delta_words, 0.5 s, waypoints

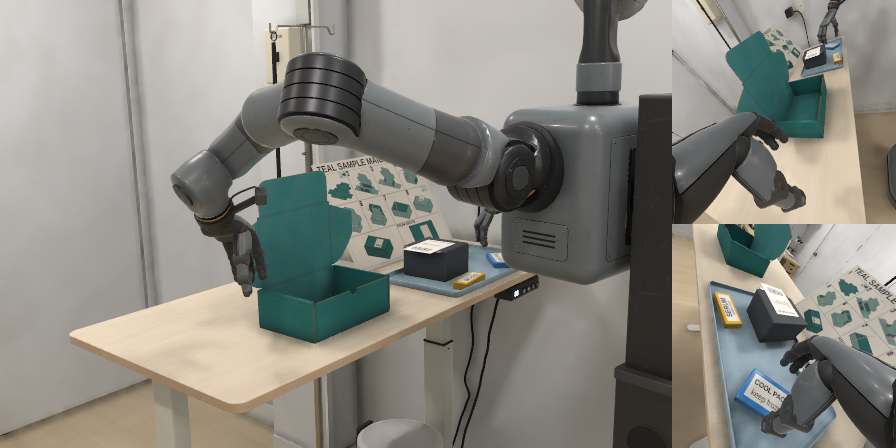R 405 443 1827, 0 100 -1, -100 0 0, 74, tips 17 1 123, 28 92 125, 6 92 125, -17 92 121. L -157 354 1227, 18 98 -2, -7 -1 -100, 70, tips 17 -3 124, 28 -90 125, 6 -90 125, -16 -90 121. Base. Camera 1392, -1 21 98, 100 3 0

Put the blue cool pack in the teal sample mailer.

R down 45 near 1 tipaway 0 open 1t500500500i500500500m500500500r500499500 L right 0 open 1t500500500i500500500r500500500 B500500500
